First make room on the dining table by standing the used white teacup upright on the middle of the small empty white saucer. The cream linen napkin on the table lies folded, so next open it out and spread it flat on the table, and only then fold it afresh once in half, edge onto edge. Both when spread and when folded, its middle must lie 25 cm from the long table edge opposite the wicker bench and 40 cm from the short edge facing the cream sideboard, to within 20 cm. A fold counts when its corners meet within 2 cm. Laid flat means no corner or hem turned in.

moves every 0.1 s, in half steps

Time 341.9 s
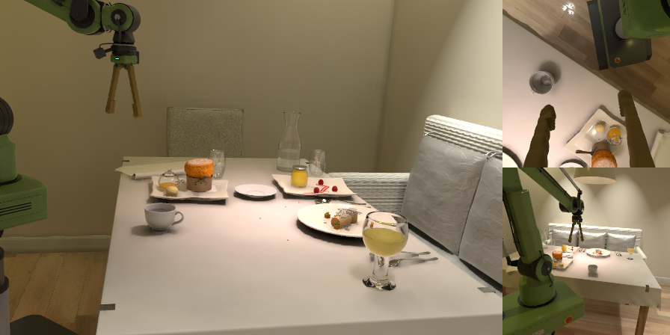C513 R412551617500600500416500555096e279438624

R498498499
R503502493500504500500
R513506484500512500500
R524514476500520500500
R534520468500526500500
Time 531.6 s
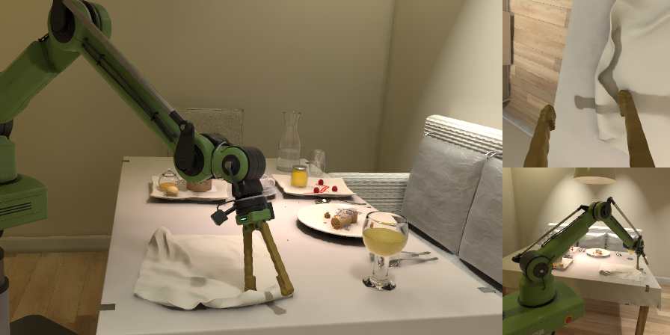C513 R516619487526592470440539569096e394492567

R486500491
R487500487
R490500484500502500500
R492500481498506499500
R498498480497510497500
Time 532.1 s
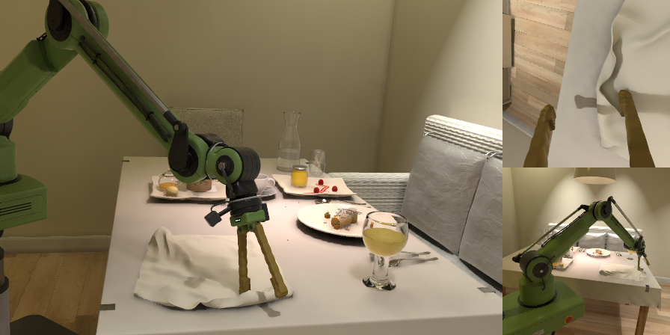C513 R513619484525592469441540570096e393491566

R505496481495512496500
R509494482495512496500
R511494483495510496500
R510494485
R510492485
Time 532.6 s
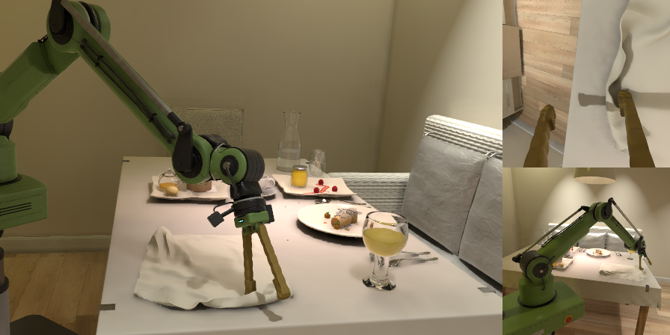C513 R516618480525590464449544574096e395493565

R509490486
R510488488
R512490489
R513492490
hold
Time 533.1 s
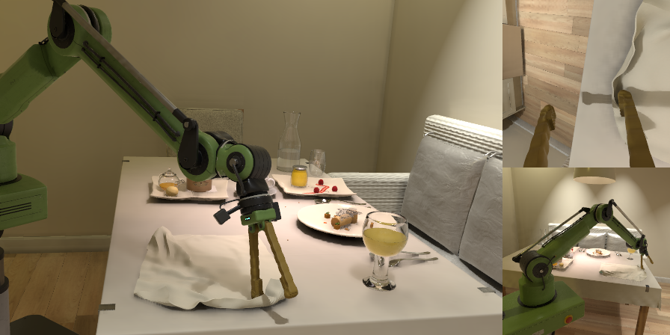C513 R519615477525590464449544574096e396496564

R501498498
R498498499
hold
hold
hold
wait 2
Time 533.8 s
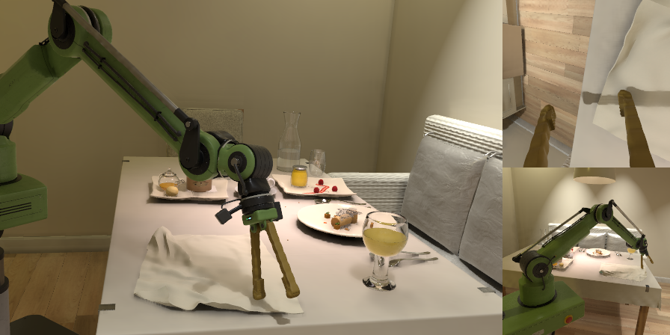C513 R519615477525590464449544574096e396496565

R488496498500508500500
R477490497502516501500
R466486498503526500500
R457486499504532501500
R453484498504536501500
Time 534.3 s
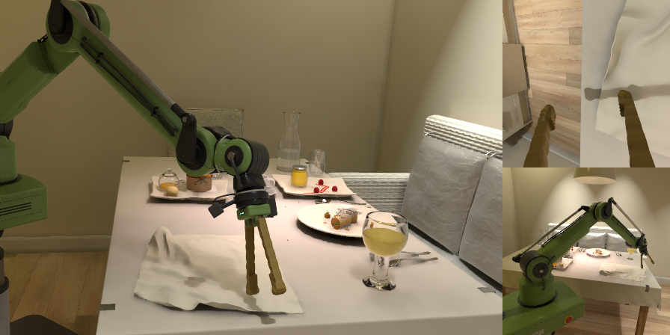C513 R513613477519590462462543582096e394492566

R453484498503536503500
R452488499503536503500
R449490503503536503500
R449490503504536501500
R450492501504534501500
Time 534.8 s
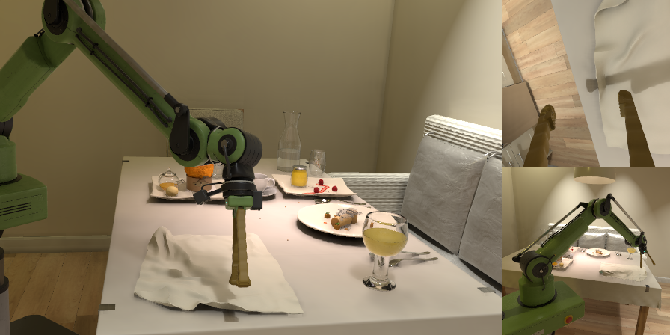C513 R500610478505592461490540591096e391488567

R453494501503534503500
R455496502503536503500
R455498505502536501500
R452498505502536501500
R453500504502536501500
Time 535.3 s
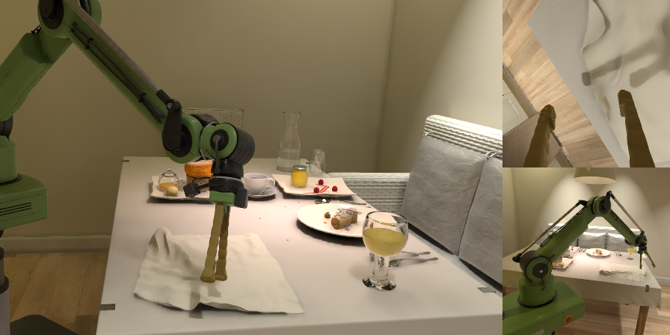C513 R488609479492593463519538590096e388485567

R456504503502536501500
R453506504502536501500
R455508505500534500500
R453508504500534500500
R453508504502536501500
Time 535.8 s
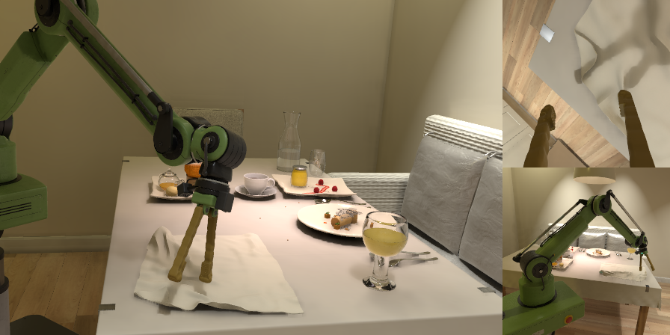C513 R476611480482593467547538580096e387483566

R452508502502536501500
R452508502502536501500
R453510504500536500500
R456514503500534500500
R462512503502528501500
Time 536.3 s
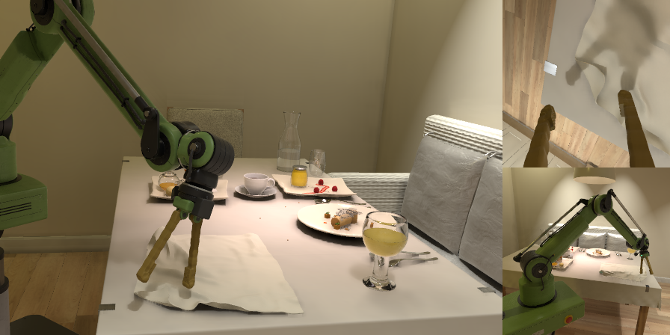C513 R464613482472593475570537561096e385483564

R472508503502520501500
R485504503
R494502501
hold
hold
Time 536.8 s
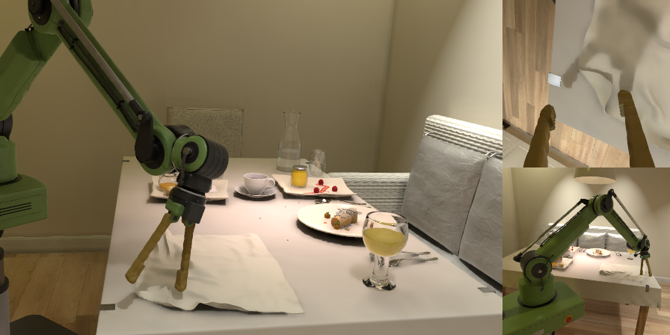C513 R460615482470593478575537554096e384483563

R500502500
R499508502
R496516502
R493518502
R488514498
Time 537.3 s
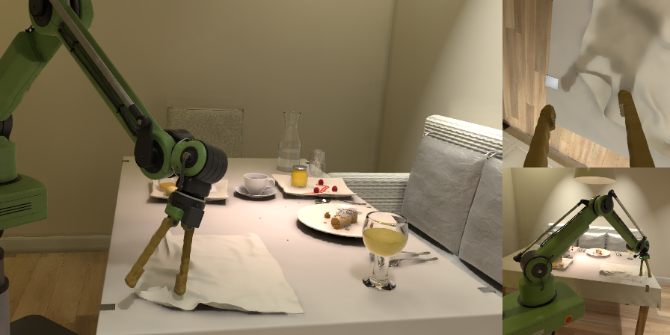C513 R460618483470593478575537554096e385484563

R483508496
R479504491
R483502486
R485498483499492502500
R487496482497482503500
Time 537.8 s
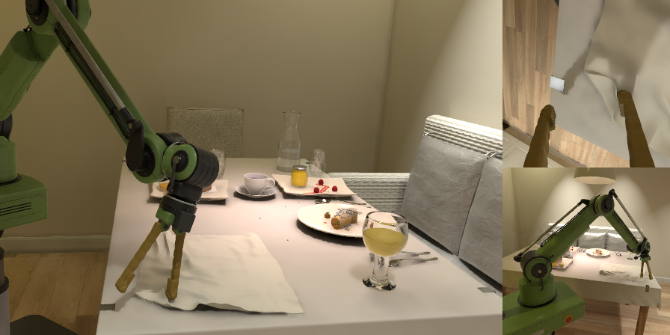C513 R456619480470593477574538556096e383483562

R486494479497478503500
R486496479497480503500
R486496479499484502500
R488496480499488502500
R485494480
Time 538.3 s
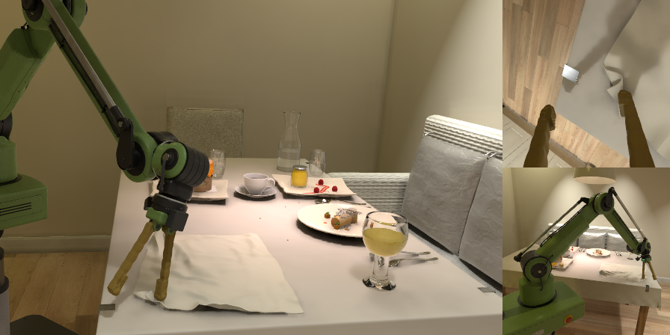C513 R452618475472592471563540566096e381481562

R485494483
R484490485
R485492483
R484494482
R485498480
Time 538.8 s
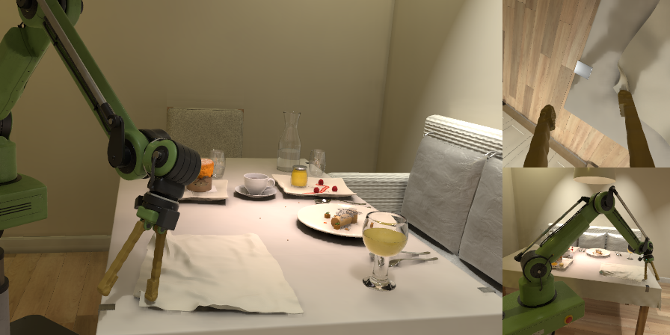C513 R449616471472591470563540567096e379480560

R485500480
R487502482
R489502486
R492500488
hold
